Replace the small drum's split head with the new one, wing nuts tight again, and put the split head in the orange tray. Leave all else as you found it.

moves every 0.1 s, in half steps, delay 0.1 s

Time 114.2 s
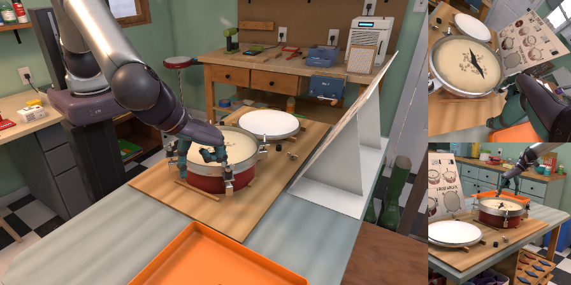C530 R494589375500600500591500542056t515499624i516596625m506543574r491540566l479539559e424492421

R493500486i499494501
R495500485i499494500
R498500484
R500498483i498496500
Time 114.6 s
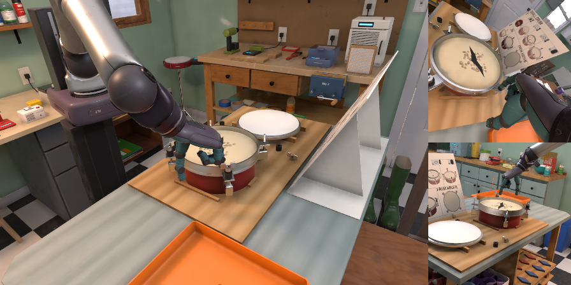C530 R493589373500600500591500542054t515499624i516593626m506543574r491540566l479539559e424493420

R502498484
R506496485
R508496486i498499500
R510496487i498501500
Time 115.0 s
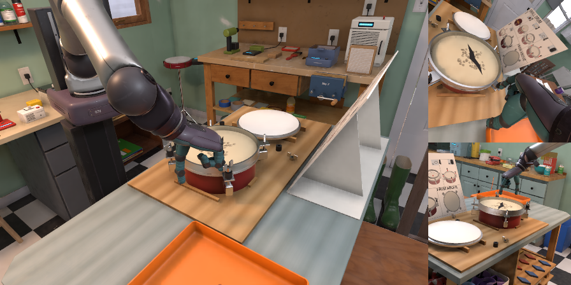C530 R493589370500600500591500542053t515499624i516590626m506543574r491540566l479539559e425495418

R511498489i498503500
R514498493i498504499
R514498497i498504499
R515498500i498505499
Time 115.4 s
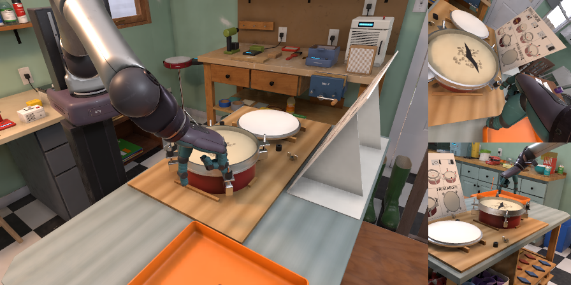C530 R495589368500600500591500542053t515499624i515590626m506543574r491540566l479539559e426496417

R516498504
R517498507i499506499
R515498510
R513498512i500506499
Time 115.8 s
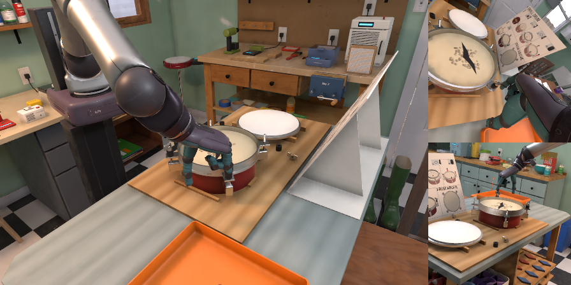C530 R497589369500600500591500542053t515499624i514591626m506543574r491540566l479539559e427497417

R511498515i500507499
R509498516
R507498520i501506498
R503498520
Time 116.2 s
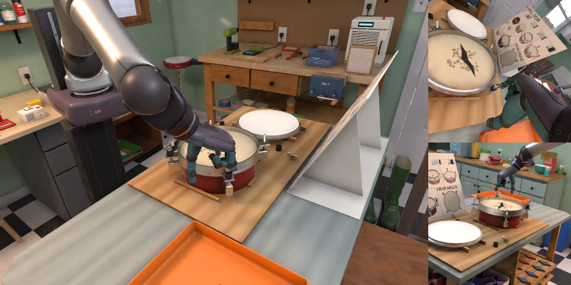C530 R499589370500600500591500541055t515499624i513595626m506543574r491540566l479539559e428497418

R500498522i502504499
R498498521
R498498521
R494498519i503500500
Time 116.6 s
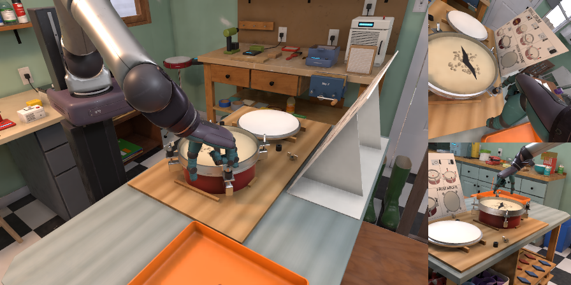C530 R499589373500600500591500541057t515499624i514598624m506543574r491540566l479539559e428495419

R493498519i503499501
R490498515i502498501
R487498510i500497501
R484498507i499497500
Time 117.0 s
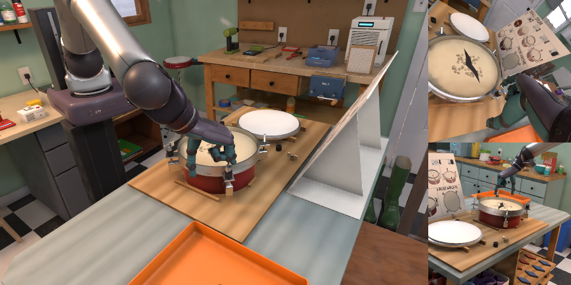C530 R498588375500600500591500542056t515499624i516597625m506543574r491540566l479539559e427493421

R485498505i499498500
hold
hold
R497498503
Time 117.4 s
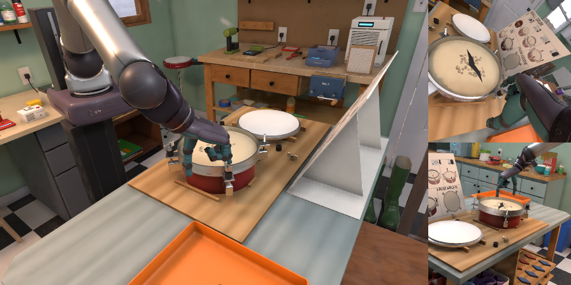C530 R497588376500600500591500542055t515499624i515594625m506543574r491540566l479539559e426492421

hold
R497498501
hold
R512496503
R529492507
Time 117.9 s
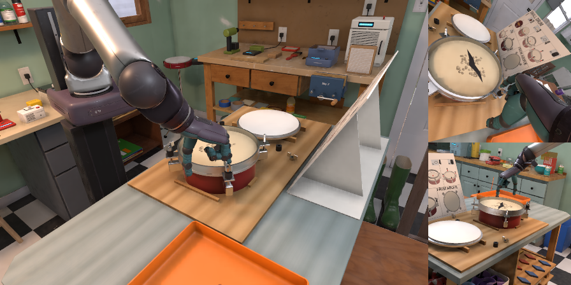C530 R496588376500600500591500542055t515499624i515594625m506543574r491540566l479539559e425492421

R546486510
R549482507
R543482505
R532484502
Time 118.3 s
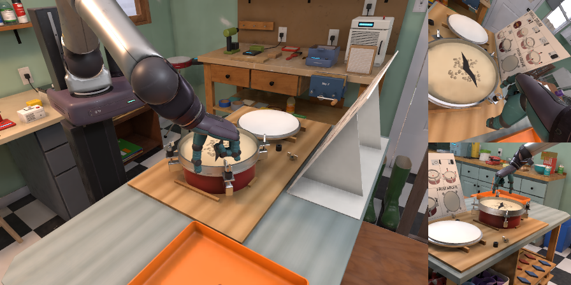C530 R503587377500600500591500542055t515499624i515594625m506543574r491540566l479539559e428493422

R518490503
R508492501
hold
hold
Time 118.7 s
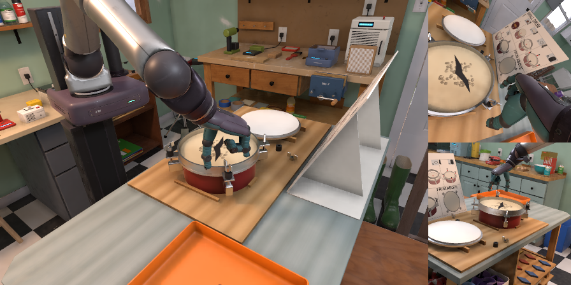C530 R507585377500600500591500542055t515499624i515594625m506543574r491540566l479539559e431494422

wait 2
Rt500499500i500501500m500500503
Rt500496500i503505500m499503518
Rt500492500i506509500m498521540
Rt500491499i507509499m499544546
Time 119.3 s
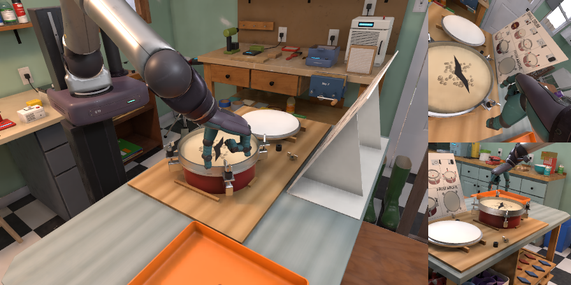C530 R507585377500600500591500542057t515498624i516596625m506543580r491540566l479539559e431494422

Rt500493498i505506499m501554531
Rt500497499m502543510
Rm501523500
Ri501501500
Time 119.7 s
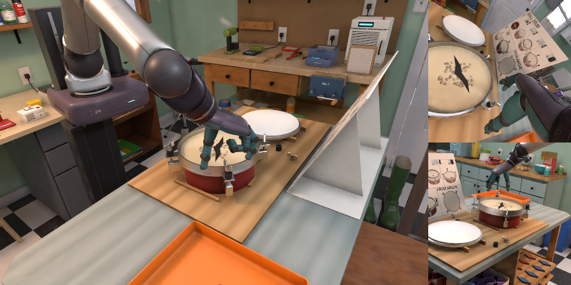C530 R507585377500600500591500542096t515488623i523605625m506597626r491540566l479539559e431494422

hold
Rt500506501i500497501m500496500
R498502499t500517501i500486501m500488500
R498506499i500486501m500488500
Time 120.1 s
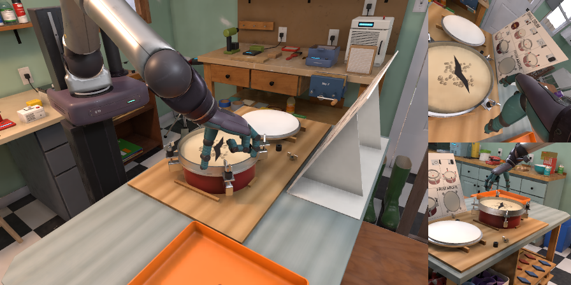C530 R507585377500600500591500542096t515492624i524604625m506604625r491540566l479539559e431494422

R498510499t500513500i500489500m500488500
R498510499t500514500i500490500m500488500
R499510502t500515500i500489500m500488500
R499510502t500515500i500489500m500488500
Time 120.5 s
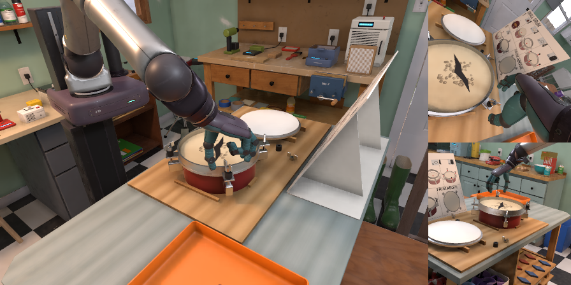C530 R507586377500600500591500542060t515511624i524586626m506587625r491540566l479539559e431495421

R499508502t500511500i500489500m500488500
Rt500508500i500488500m500488500
Rt500501500i500494500m500490500
Rt500502500i500494500m500495500
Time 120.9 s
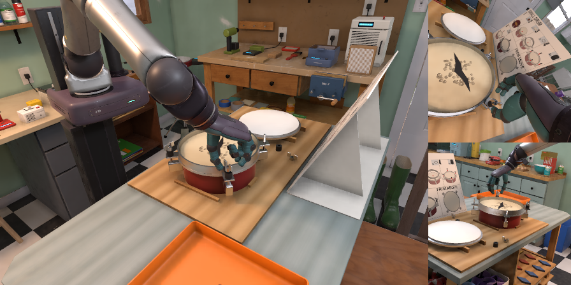C530 R508588377500600500591500542032t515525624i524572626m506572625r491540566l479539559e431496421

Rt500503500i500494500m500495500
Ri500494500m500495500
Rt500504500i500493500m500495500
Rt500504500i500493500m500495500
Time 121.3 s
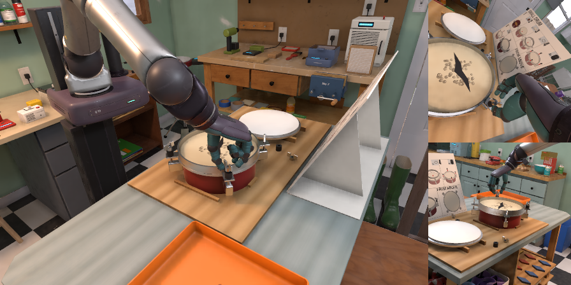C530 R508588377500600500591500542023t515527624i524565626m506565625r491540566l479539559e431496421

Rt500504500i500493500m500495500
Rt500504500i500493499m500495500
Rt500504500i500493499m500495500
Rt500505500i500494500m500495500
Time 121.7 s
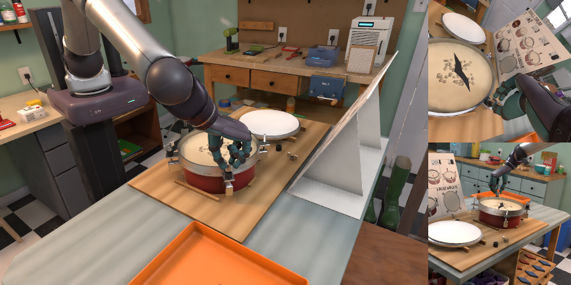C530 R508588377500600500591500542010t515532624i524556625m506559625r491540566l479539559e431496421

Rt500505500i500495500m500495500
Rt500505500m500495500
Rt500502499m500499499
Rt501507497i499496498m500497498r499500499l500500499
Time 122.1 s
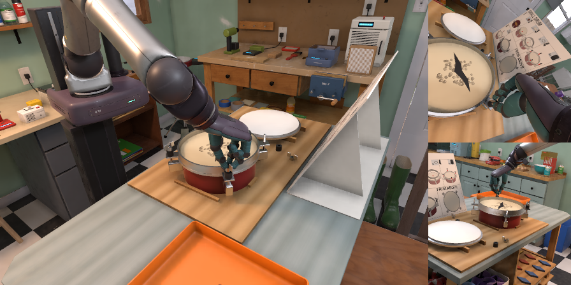C530 R508587377500600500591500542002t515536625i524552626m506554626r491540566l479539559e431496421

Rt501509496i498495498m500497497r500500497l501500497
Rt501511497i498494498m500495498r500500497
R497496501t501508498m500496498r500500497l501501497
R497492501r500500497l500500498
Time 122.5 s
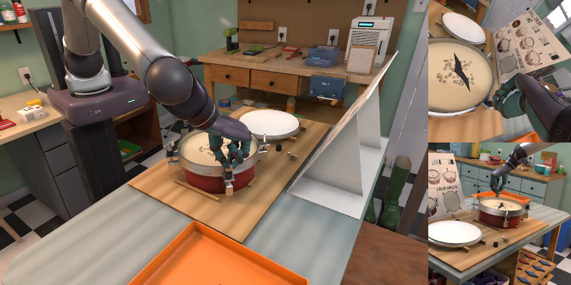C530 R508588377500600500591500542000t515539624i523551626m506553625r490540563l479539557e431496421

R497490501r500500497l500500498
R497486501r500500497l500500498
R497482501
R497480501i499495498r500501497l500501498
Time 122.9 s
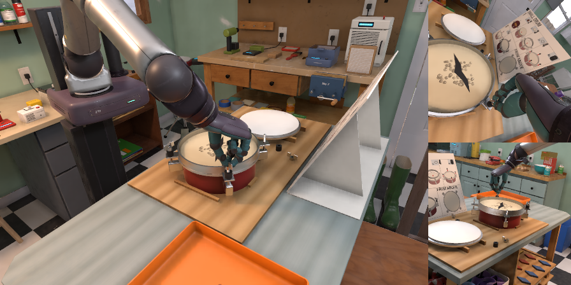C530 R507586377500600500591500542000t515538624i523550625m507553625r490540560l479540554e431495421

R497476501
R497474501
Rr499501499l500501499
R499488502
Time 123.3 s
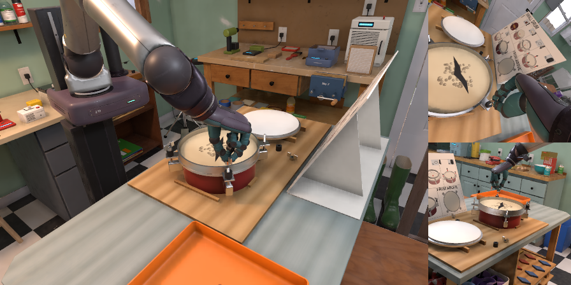C530 R507582377500600500591500542000t515538624i524550625m507553625r490541557l479541552e430494422

hold
Rr500501499l500501499
R497498501
hold
R497498497500506500500
R500500485500518500500
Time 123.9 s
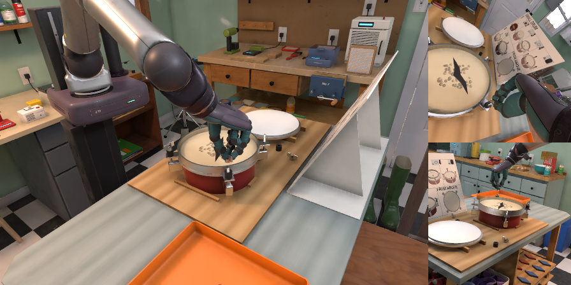C530 R508582377500600500591500542000t515538624i524550625m507553625r490542556l478542551e430494423

R502500473500532500500
R503502465500540500500e509498510
R505502461498544499500
R506502459498546499500
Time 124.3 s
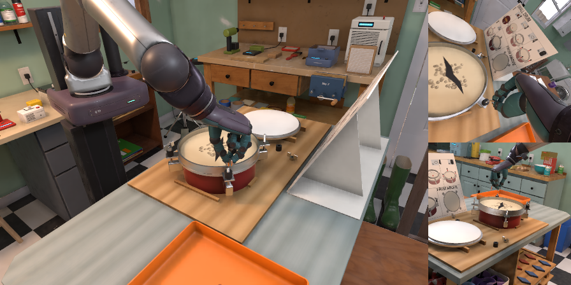C530 R508582374500600500596500528000t515538624i524550625m507553625r490542556l478542551e431493423

R504500458498548499500
R504500458500548500500
R503502460500548500500
R504504463500546500500
